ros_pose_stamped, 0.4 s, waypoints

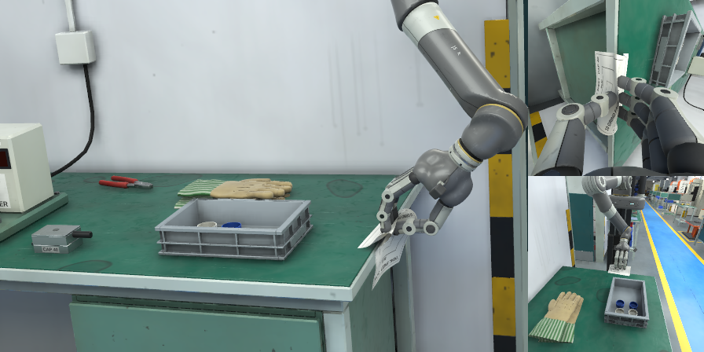R 423 59 849, 71 -2 -70, 70 -2 71, 0, tips 0 -10 173, 30 9 176, 0 13 177, -30 10 176. Camera 54 1615 1418, 36 -89 -27, -93 -35 -10
pose: {position: {x: 0.4228, y: 0.0589, z: 0.8485}, orientation: {x: 0.662, y: 0.643, z: 0.268, w: 0.276}}
gripper: {position: 0.0000}
thumb: {thumb_x: 0.0000, thumb_y: -0.0103, thumb_z: 0.1731}
index: {index_x: 0.0303, index_y: 0.0090, index_z: 0.1761}
middle: {middle_x: 0.0000, middle_y: 0.0129, middle_z: 0.1768}
ring: {ring_x: -0.0303, ring_y: 0.0104, ring_z: 0.1762}

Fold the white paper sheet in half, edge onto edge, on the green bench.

pose: {position: {x: 0.4229, y: 0.0588, z: 0.8483}, orientation: {x: 0.662, y: 0.643, z: 0.268, w: 0.276}}
thumb: {thumb_x: 0.0000, thumb_y: -0.0065, thumb_z: 0.1718}
index: {index_x: 0.0303, index_y: 0.0076, index_z: 0.1757}
middle: {middle_x: 0.0000, middle_y: 0.0087, middle_z: 0.1756}
ring: {ring_x: -0.0303, ring_y: 0.0088, ring_z: 0.1755}
